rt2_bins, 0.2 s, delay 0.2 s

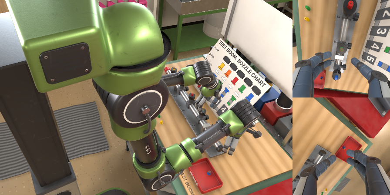R 518 -205 1047, -14 -10 -99, -82 -55 17, 25, tips 0 -21 145, 12 21 147, -12 20 146. L 587 23 1030, 0 0 -100, 100 -5 0, 48, tips 0 33 146, 12 -32 146, -12 -32 147. Base. Camera -74 -560 1904, 35 61 -70, 88 -47 3

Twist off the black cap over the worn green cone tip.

0 128 128 128 128 128 128 205 128 128 128 128 128 128 128 128 128 128 128 128 128 128 128 157 128 128 128 128 128 128 128 128 128 128 128 128
